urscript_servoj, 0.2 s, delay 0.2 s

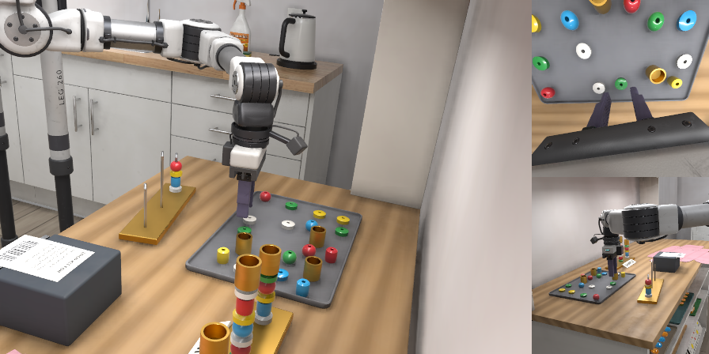R joints -61 88 93 104 93 88 114, 731 84 62, -1 1 -100, 40 -92 -1, 35. Torso joints 638. Base. Camera 1141 -587 436, -45 81 -37, 85 52 9
servoj([-1.0723, 1.5345, 1.6263, 1.8091, 1.6201, 1.5330, 1.9951])
rq_move(173)
set_torso([0.638])
set_base([0.000, 0.000, 0.0000])

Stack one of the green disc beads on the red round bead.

servoj([-1.0648, 1.5314, 1.6296, 1.7975, 1.6272, 1.5263, 1.9988])
set_base([0.000, 0.000, -0.0001])
